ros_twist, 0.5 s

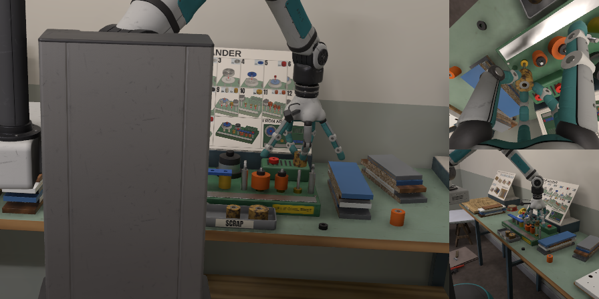R 462 -433 110, 0 0 -100, 100 -3 0, 28, tips 0 -22 146, 100 -33 140, 13 19 146, -13 18 146, -96 -31 142. Base. Camera -1178 -19 646, 94 -12 -31, -11 -99 5

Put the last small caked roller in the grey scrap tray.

twist: {linear: {x: -0.041, y: 0.101, z: 0.008}, angular: {x: 0.00, y: 0.00, z: -0.04}}
gripper: {position: 0.014}
thumb: {thumb_x: 0.000, thumb_y: 0.000, thumb_z: 0.000}
index: {index_x: 0.000, index_y: 0.000, index_z: 0.000}
middle: {middle_x: 0.000, middle_y: 0.000, middle_z: 0.000}
ring: {ring_x: 0.000, ring_y: 0.000, ring_z: 0.000}
little: {little_x: 0.003, little_y: -0.001, little_z: 0.001}
cmd_vel: {linear: {x: 0.000, y: 0.000}, angular: {z: 0.000}}
